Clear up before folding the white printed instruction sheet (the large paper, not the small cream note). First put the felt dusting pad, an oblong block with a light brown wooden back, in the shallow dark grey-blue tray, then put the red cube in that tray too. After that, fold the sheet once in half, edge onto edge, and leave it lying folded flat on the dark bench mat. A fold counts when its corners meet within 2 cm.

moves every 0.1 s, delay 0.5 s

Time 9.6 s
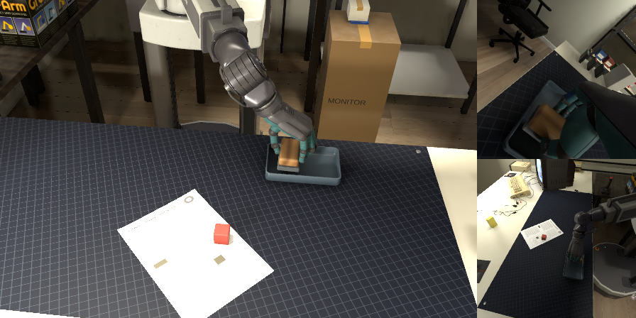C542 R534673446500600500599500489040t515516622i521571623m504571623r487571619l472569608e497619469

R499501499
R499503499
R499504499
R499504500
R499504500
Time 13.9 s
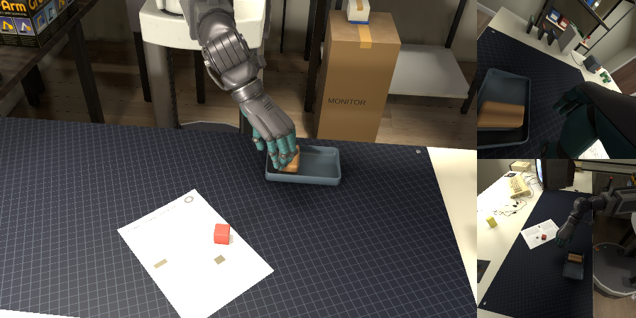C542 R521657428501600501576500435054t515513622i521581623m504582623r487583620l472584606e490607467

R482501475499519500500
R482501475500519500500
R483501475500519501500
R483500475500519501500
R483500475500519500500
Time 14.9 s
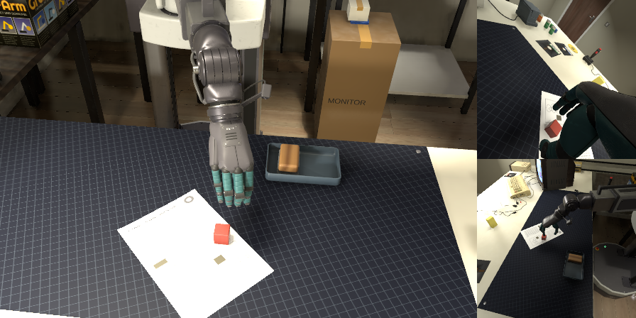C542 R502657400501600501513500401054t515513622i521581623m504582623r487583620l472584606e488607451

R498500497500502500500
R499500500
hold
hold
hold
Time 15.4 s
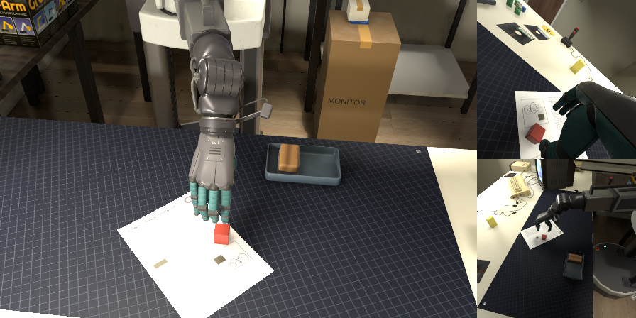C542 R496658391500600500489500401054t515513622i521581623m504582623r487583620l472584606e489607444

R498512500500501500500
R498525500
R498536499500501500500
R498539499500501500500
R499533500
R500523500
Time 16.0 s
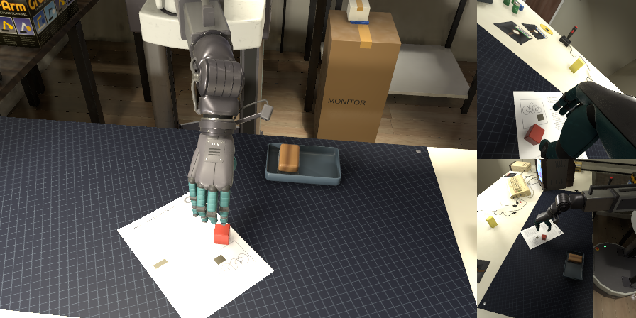C542 R496659391501600500488500401054t515513622i521581623m504582623r487583620l472584606e489608444

R499513500
hold
hold
hold
Rt500504500i500497500m500496500r500497500l500497501
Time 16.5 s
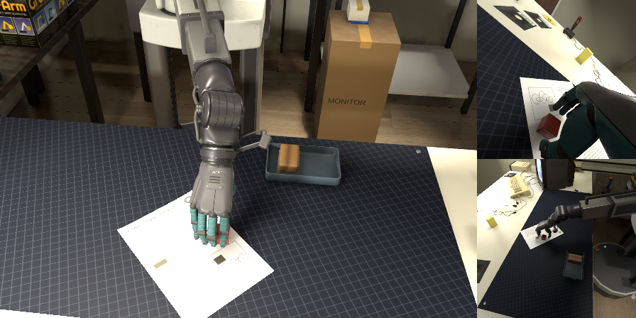C542 R496676391501600500487500401054t515513622i521581623m504582623r487583620l472584606e489621443

Rt500507500i500494500m500492500r500493500l500493501
Rt500510500i500491500m500490500r500490500l500491502
Rt500509500i500489500m500489500r500489500l500490501
Ri500489500m500489500r500489500l500490501
Rt500504500i500494500m500494500r500494500l500494500
Rt500504500i500495500m500496500r500495500l500497500
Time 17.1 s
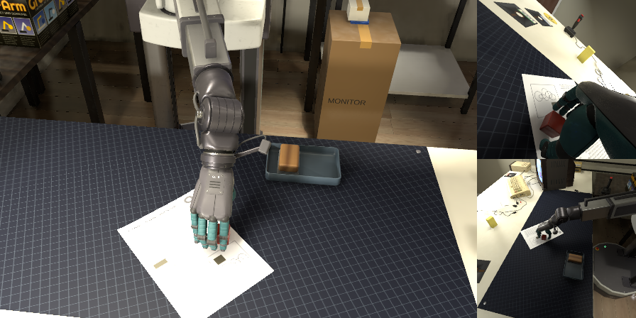C542 R495678391501600500487500401047t515516622i521579623m504578623r487580620l472580607e489624444

Rt500507498i499495499m500498499r500494500l500496500
Rt501515495i499491498m501496498l500494500
Rt502522492i499488497m501494497
hold
Rt502521493i500485497m500491497r500497500l500497500
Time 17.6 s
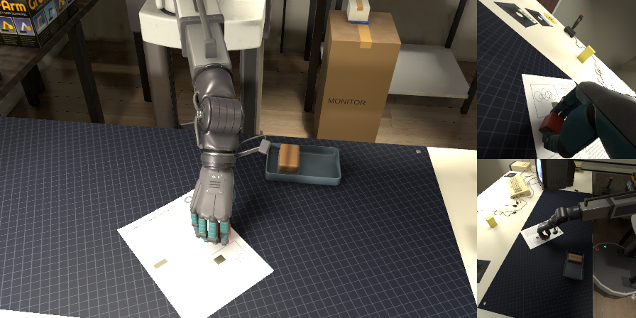C542 R495678391501600500487500401028t515524623i521567623m504566624r487567620l472568608e489624444

hold
hold
hold
R499489500i499488497m500493498
R500478500
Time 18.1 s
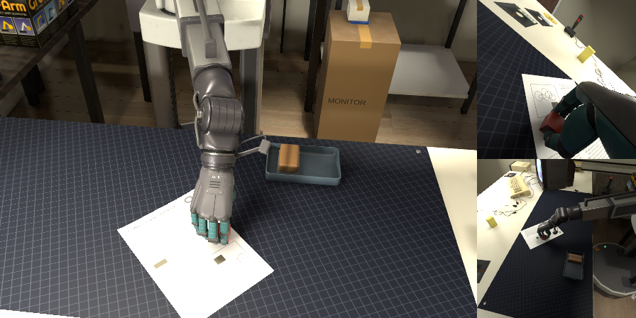C542 R495678391501600500487500401025t515527622i521566623m504566623r487560620l472562608e489624444

R503466503t503521493i499489497
R508460507t503520494
R520466517t503519494i499490498
R531477527m500494498
R536489533t503518494
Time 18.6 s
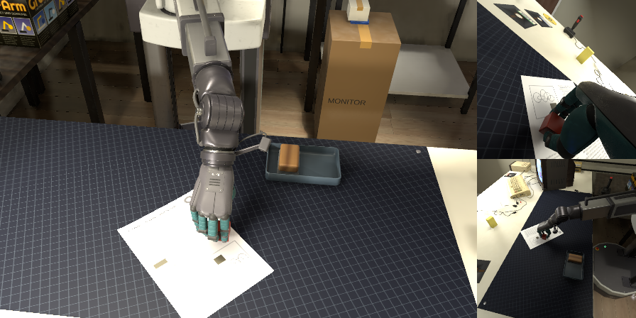C542 R495675391501600500487500401025t515525622i522565623m504565623r487558620l472560608e489622444

R538496534500499500500
R540500535
R540501535t502518495
R539500535
R539500535501499499500
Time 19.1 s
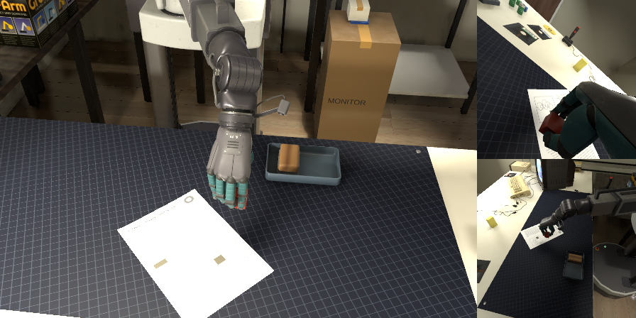C542 R508659402500600500487500401025t515525622i521565623m503565623r487558620l472560608e499608454

R539500535t502519494
R539500534
R539500535
R538502534501499500500
R534511530
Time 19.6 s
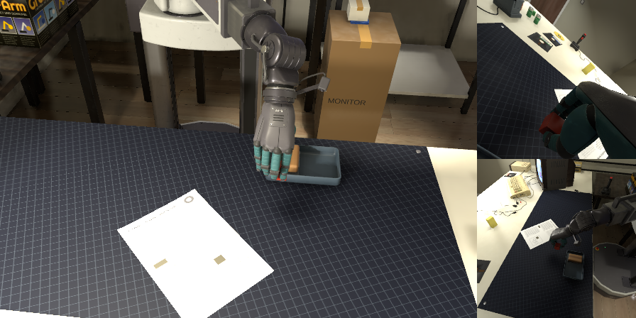C542 R529659421500600499488499401025t515525622i521565623m503565623r487558620l472560608e516608471

R529519524
R517523514
R506521506
R500513501
hold
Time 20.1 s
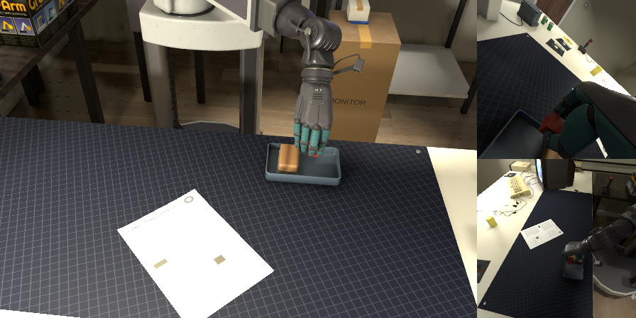C542 R548659437500600499489499401025t515525622i521565623m503565623r487558620l472560608e529608483

hold
hold
R501505499
R503511500
R502514500
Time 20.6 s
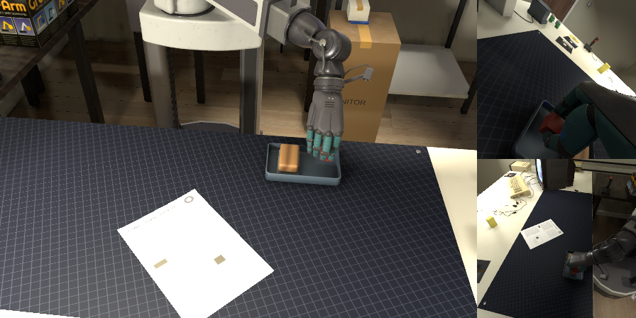C542 R554669443500600500489500401025t515525622i521565623m503565623r487558620l472560608e535616489

R500512500
R499507499
hold
Rt501519494
hold
R499500500
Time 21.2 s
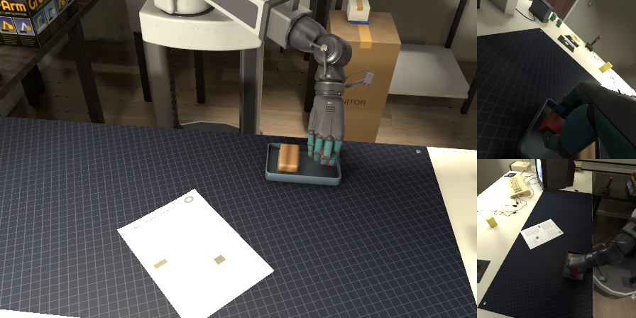C542 R555673443500600500489500401025t515525622i521565623m503565623r487558620l472560608e536620489

R499501500
R499503499
R499504499
R499504499
R500504499
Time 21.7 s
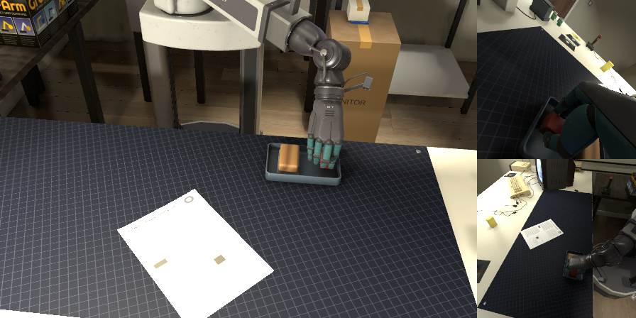C542 R555675443500600500489500401025t515525622i521565623m503565623r487558620l472560608e536620489

R500504499
R499504499
R499500499
hold
hold
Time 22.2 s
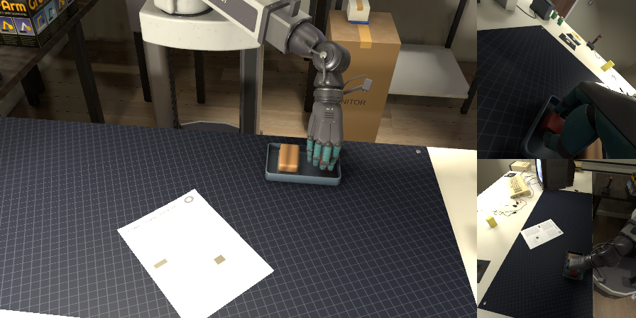C542 R555676443500600500489500401025t515525622i521565623m503565623r487558620l472560608e536622489

hold
hold
hold
R499500500t501513497i500493499m500496499
Rt500504499i500498500m500499500
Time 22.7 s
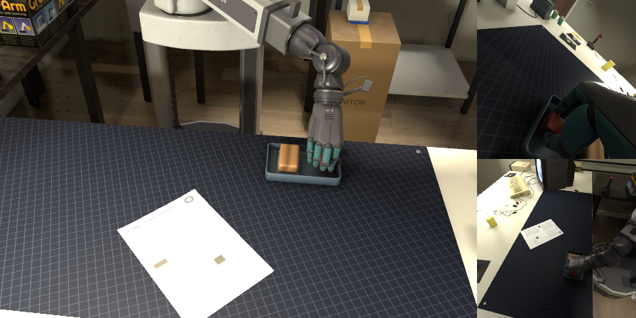C542 R555677443500600500489500401025t515525622i521565623m503565623r487558620l472560608e537622488

Rt500499500i500501500m500501500
Rr500501500l500501500
Ri500501500m500501500r500502500l500502500
Rt500499500i500501500m500501500r500502500
Rt500497500i500503500m500503500r500504500l500503500
Rt500494500i500509500m500508500r500508500l500508500
Rm500508500r500509500l500511500
Rt501498500r500512500l500510500
Rt501501500r500509500l500508499
Rl500506499
hold
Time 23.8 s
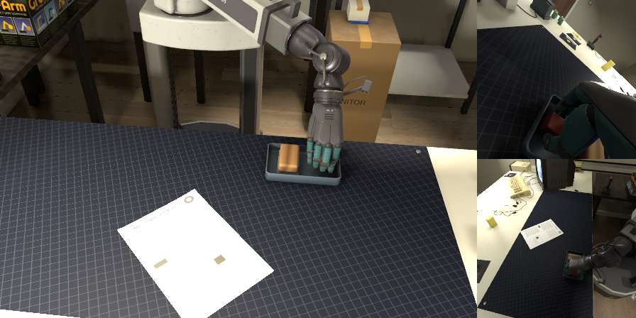C542 R555677443500600500489500401035t514520622i521570624m503570623r487563620l472565608e536622489

Rt500501500
hold
hold
R499487498
R497474496500499499500t500496500i500504500m501504500r500504500l500504499
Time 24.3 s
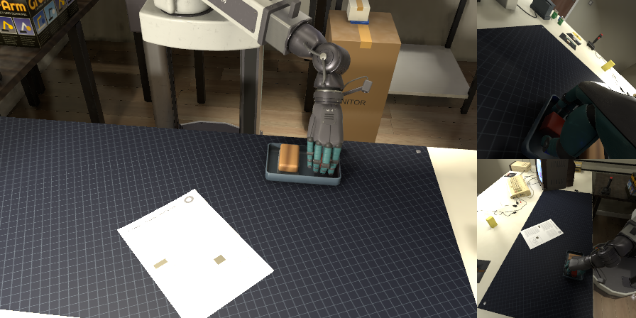C542 R555677443500600500489500401042t515519622i521576623m503576623r487576620l473577607e536622489

R491468489500495499500t500493500i500507500m501508500r500508500l500507498
R485470481500489500500t500490500i500510500m501510500r500510500l500508498
R479480472500485500500t500489500i500511499m500511499r500511499l500508498
R475491466500482500500t500489500i500511499m500511500r500511499l500508497
R473497463500481500500t500489500i500510498m500511500r500510500l499509496
R473499463500481500500t500489500i500510498m500511500r500510500l499509496
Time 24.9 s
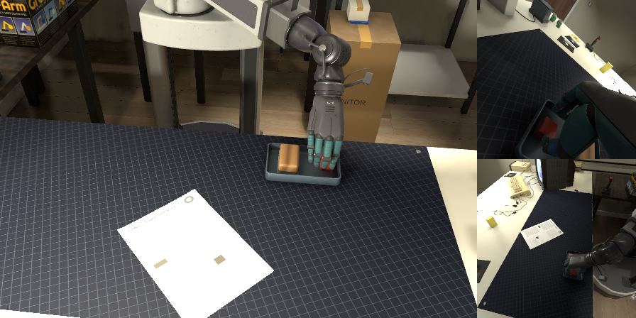C542 R554670442501600500491500400045t515518622i521578623m504578624r487578620l473580607e536618488

R472500463499481500500t500489499i500510497m500511499r500511500l500507496
R472500464499481500500t500491500i500508498r500509500l500506497
R472500464500482500500
R472500463500482500500m500502500
R473501463500481500500
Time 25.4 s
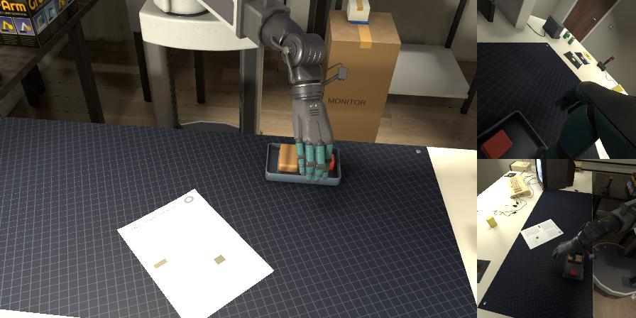C542 R542663424500600501524501403082t515499622i521596621m504597623r487597619l472595602e518611471

R473500464499481500500
R473500464499481500500
R472500464500481500500
R473500464500482500500
R473500463500481500500
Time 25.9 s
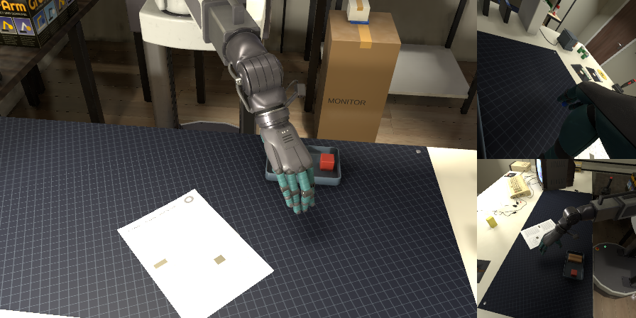C542 R527663405500600501556501417093t515490622i521604619m504605623r487606619l472601598e500611449

R473501463500481500500
R473502464500482500500
R475508467500484500500
R478516471500485500500
R486522482500491500500
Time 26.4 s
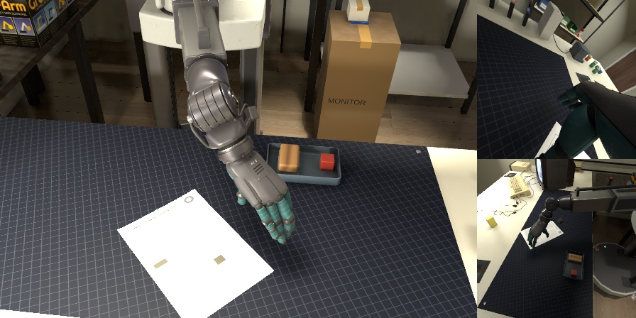C542 R515663388500600501579500438093t515490622i521604619m504605623r487606619l472601598e487611430

R493523492
R498514498
R499505499
hold
hold
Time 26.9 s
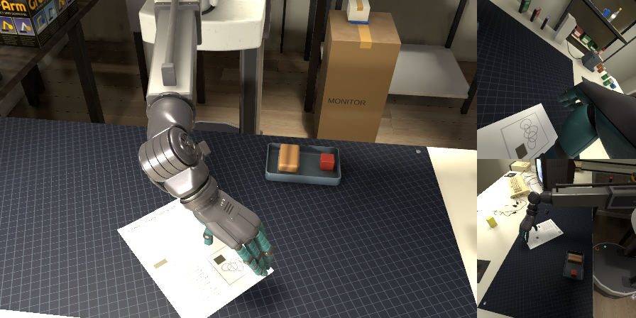C542 R502669371500600501594500466093t515490622i521604619m504605623r487606619l472601598e472617402

Rt500498499i500495502m500510498r500507497
Ri500491503m500511497
Ri500491502m500510497
Ri500495501m500505498r499505497
Rr499505497
Ri500497501r499505497
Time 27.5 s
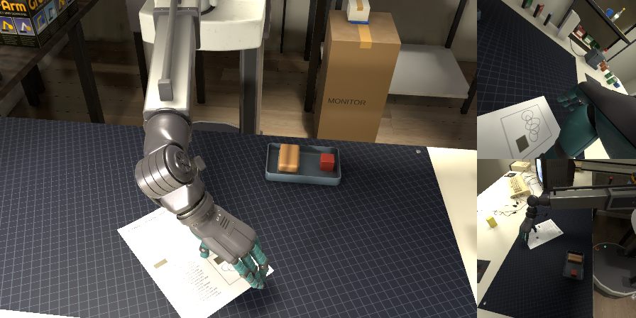C542 R502673370500600501594500466093t515490622i521603619m504608622r487607619l472601598e472620401

Rm500501500
Ri500499500r500501499
Ri500502500
Rr500498501
hold
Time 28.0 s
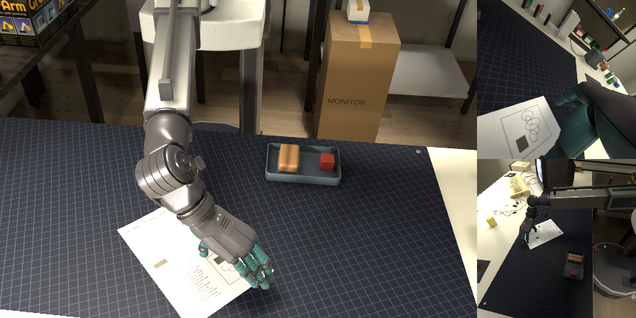C542 R502673370500600501594500466093t515488621i521593622m504618619r486617614l472601598e472620401

hold
R498507500
R497514500
R497516499
R498513499
R499508499
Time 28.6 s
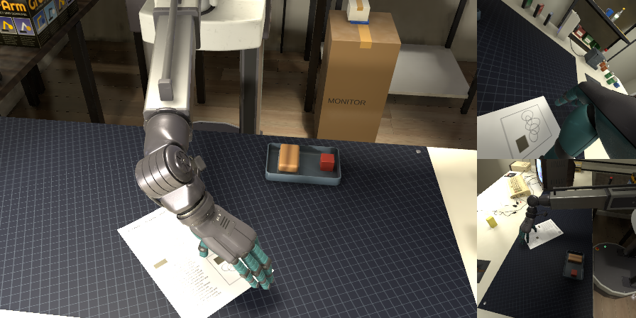C542 R502673370500600501594500466093t515488621i521594622m504619619r486617614l472601598e472620401

hold
hold
R499499500
hold
hold
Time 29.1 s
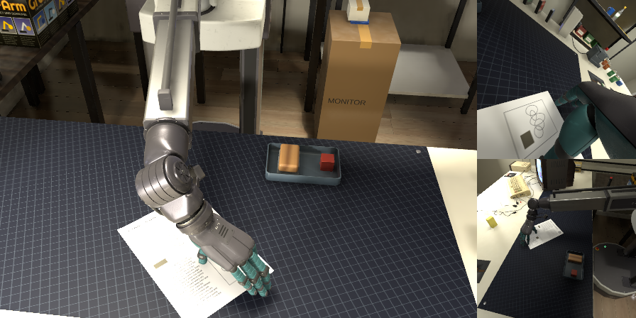C542 R501679370500600501594500466093t515488621i521594622m504619619r486616614l472601598e471626401

R499501500
R499502500
R499503500
R499503500
R499503500
R499500500t500501500
Rt499504501
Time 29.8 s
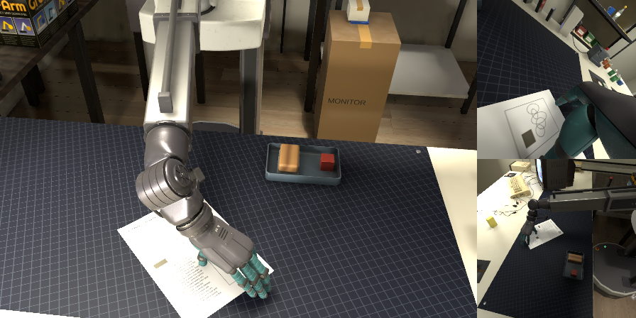C542 R501680370500600501594500466093t515488621i521594622m504619619r486616614l472601598e471626401

Rt500502501
Rt500501500
Rt500499500
hold
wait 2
R499502500
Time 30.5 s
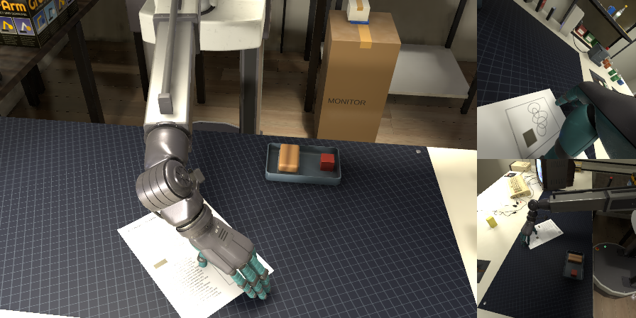C542 R501680370500600501594501466093t515488622i521594622m504619619r486616614l472601598e471627401

hold
Rt500502500
Rt500505501
Rt500508501
Rt500503501i500499500
Rt500501500
R500502501t500499500
R499502507500499500500
R497502515500499501500i500495501
R495502524
R494502531i502494501
R493502533i504494501
R493503534i505494501
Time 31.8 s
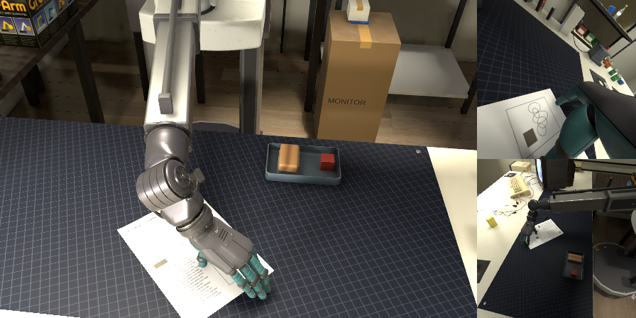C542 R501680370499600501594501466093t514489621i521594622m504619619r486616614l472601598e471627401

R493503534i505494501
R493503534
R493503534i501494501
R493503534i498494501
R493503534i496495501
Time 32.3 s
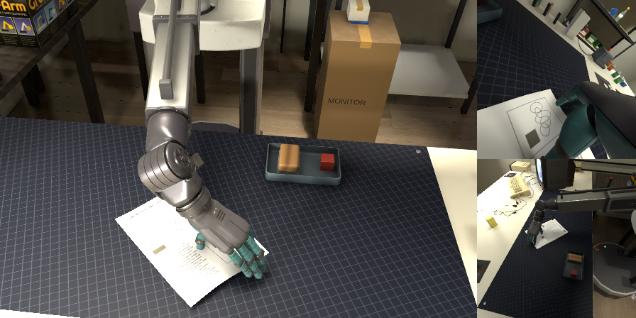C542 R499680382499600500594501466093t514488621i521593622m504619619r486616614l472601598e470626413

R493503534i496494501
R495503529i498494501
R496503522i501493501
R497503513i506492502
hold
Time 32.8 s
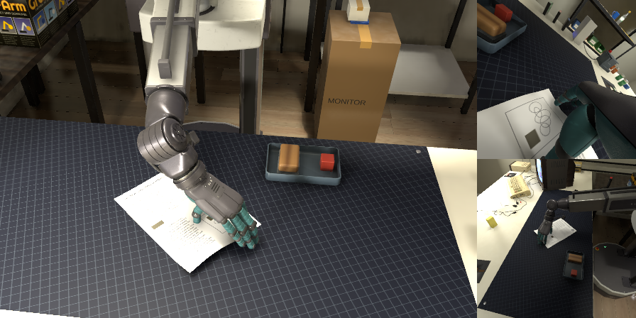C542 R496680399499600500594501466093t513488621i522592622m504619619r486616614l472601598e467626430

hold
R499503501i505495501
Ri504497501
Rt502511501i501500500
Rt503512501i500497500
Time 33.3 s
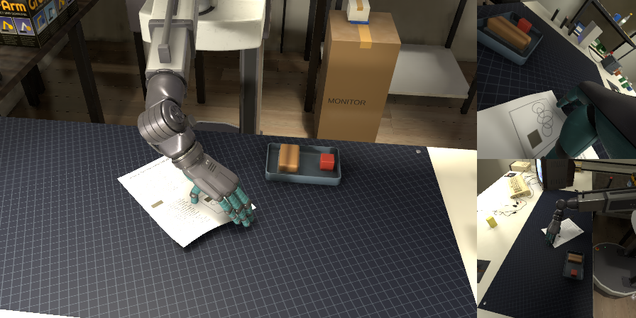C542 R494680411499600500594501466093t513488621i518592622m504619619r486616614l472601598e466626442

Rt503512501i500493501
Rt503512501
Rt503512501i501493501
hold
hold
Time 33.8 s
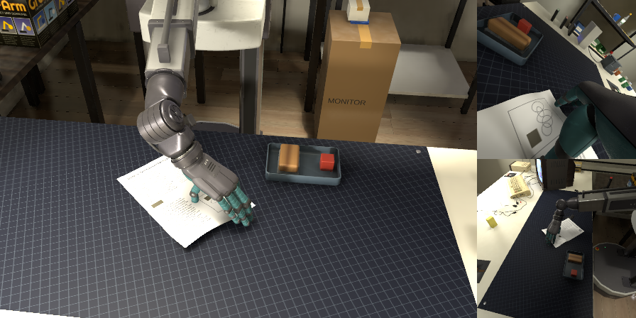C542 R493680412499600500594501466093t514492621i521592622m504619619r486616614l472601598e465626442

hold
Ri500494501
hold
hold
hold
Rt501503500i501498500
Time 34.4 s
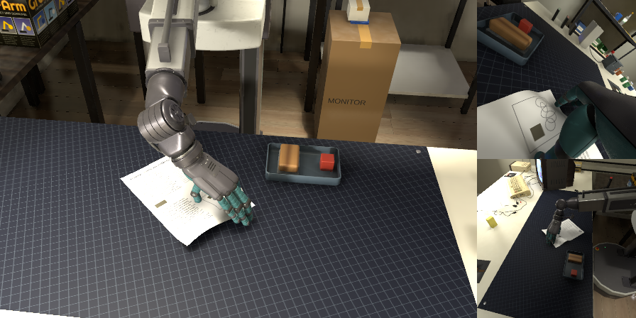C542 R494680412498600501594502466093t516497622i521591622m504619619r486616614l472601598e466625442

Rt501507500i501495500
Ri501494501
Rt502510500
Rt502509500
Rt501505501
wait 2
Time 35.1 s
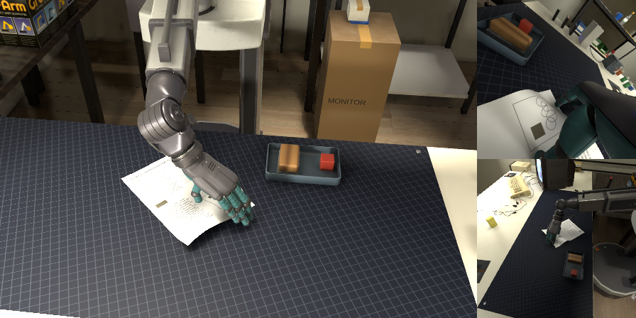C542 R493680412498600501594502466091t516498622i521590622m504619619r486616614l472601598e466625442

Rt501508500
Rt501507501
Rt501508500
Rt501506500
Rt502508500r501492504l500495503
Rt501505500r501492503l498492504
Rt501504500r500487505l497489505
Rr498486504l497489504
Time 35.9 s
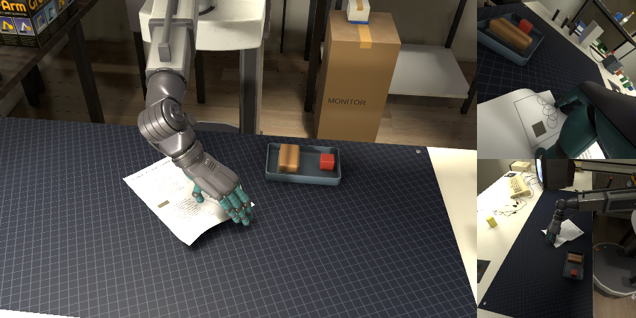C542 R494680412498600501594502466088t516501622i521589623m504619619r486616614l472601598e466625442

Rt501503500r496486504l498488504
Rr497486503l498490503
Rr499486502l498490502
Rr501486501l499488502
Rr502486500l500489501
Rr502486500l502490500
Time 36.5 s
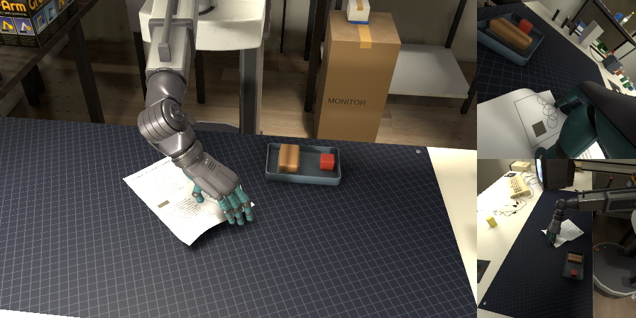C542 R494680412498600501594502466088t516501622i521589623m504619619r485599621l469588605e466625442

R499504500500500500500r502486499l504489500
Ri500496500r502486499
Rr502486498l504492499
Rt501505500r502487497l505490498
Rt501508500r502487497l504491498
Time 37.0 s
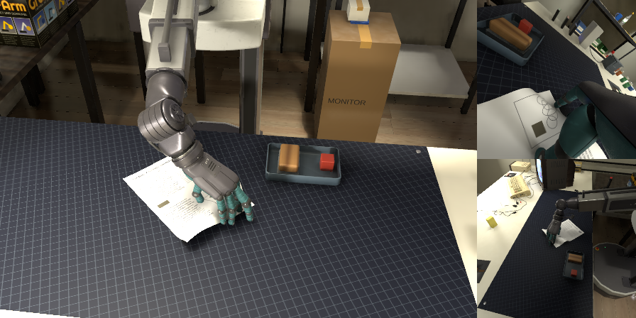C542 R494680412498600500594502466087t516501622i521588623m504619619r484584623l467572608e466625442

Rt501511500r502487496l503493498
Rt501512499r501488495
Rt501512498r501492496
Rt500509497
Rt498502498
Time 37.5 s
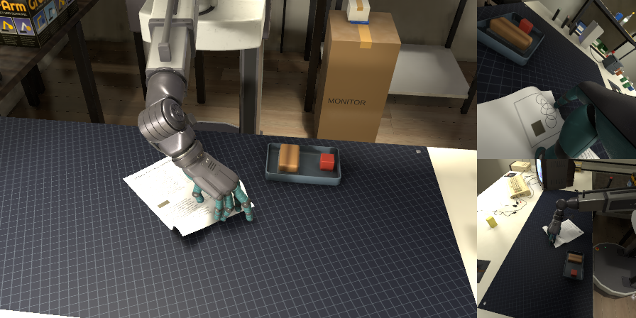C542 R493680412498600500594502466085t516502622i521587623m504619619r487562621l474555607e466625442

Rt499495500
Rt500492501
Rt501494501
Rt500491501r499505503l499503501
Rt499488501r500508502l498511502
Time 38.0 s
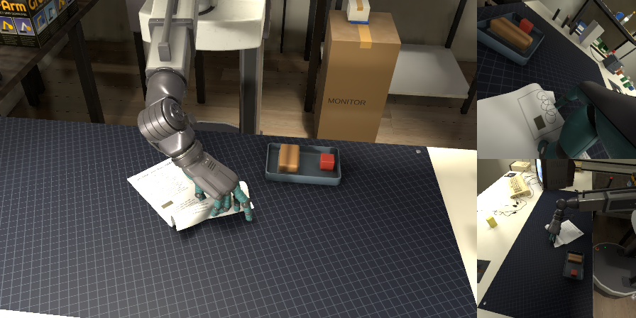C542 R494680412498600500594502466073t517514621i521584623m504619619r489549616l476550605e466625442

Rt497487501r501508502l498511502
Rr501513504l499512502
Rt496489500i501500500r500513504l500512501
Rt495491500r500513503l501512500
Rt495493500i501499500r500514502l502508499
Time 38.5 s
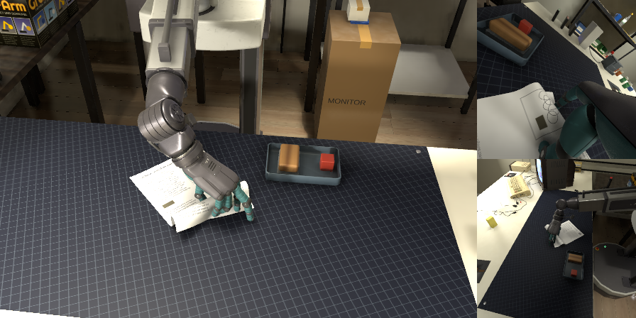C542 R494680412499600500594501466076t516510621i521583623m504619619r488551617l475552606e466625442

Rt494495500r500514501l501507499
Rt493495500r499514500l500507499
Rt492495500i500498500r499514499l498510498
Rt492493500r499514499l498508498
Rt492491499i500498500r499514498l499506498
